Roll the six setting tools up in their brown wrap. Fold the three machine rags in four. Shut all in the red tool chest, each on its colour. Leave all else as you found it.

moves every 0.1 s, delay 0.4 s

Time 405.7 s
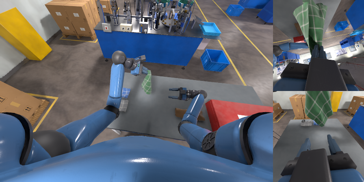C558 R571670352408531524519480596060e577645274 L522616360574565519512460591006e463635295 E500558

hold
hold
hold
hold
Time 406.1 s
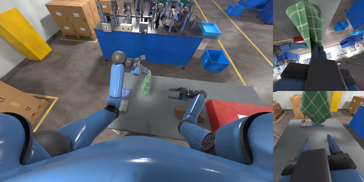C558 R571670352408531524519480596060e577645274 L522616360574565519512460591006e463635295 E500558

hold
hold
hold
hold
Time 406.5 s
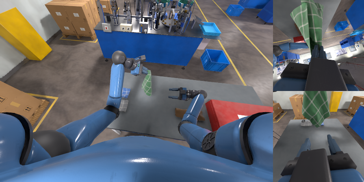C558 R571670352408531524519480596060e577645274 L522616360574565519512460591006e463635295 E500558

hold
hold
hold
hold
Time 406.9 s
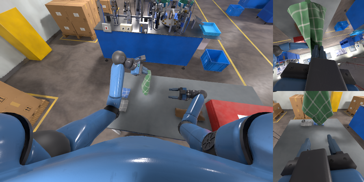C558 R571670352408531524519480596060e577645274 L522616360574565519512460591006e463635295 E500558

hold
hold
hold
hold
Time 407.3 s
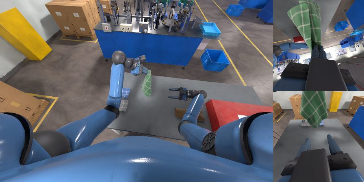C558 R571670352408531524519480596060e577645274 L522616360574565519512460591006e463635295 E500558

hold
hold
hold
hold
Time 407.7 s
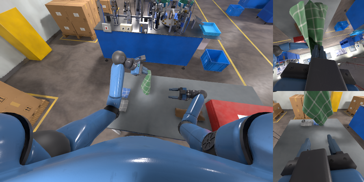C558 R571670352408531524519480596060e577645274 L522616360574565519512460591006e463635295 E500558

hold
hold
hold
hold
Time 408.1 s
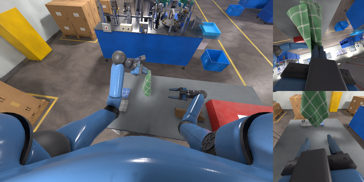C558 R571670352408531524519480596060e577645274 L522616360574565519512460591006e463635295 E500558

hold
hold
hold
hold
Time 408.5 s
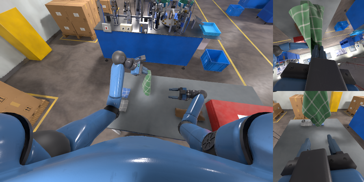C558 R571670352408531524519480596060e577645274 L522616360574565519512460591006e463635295 E500558

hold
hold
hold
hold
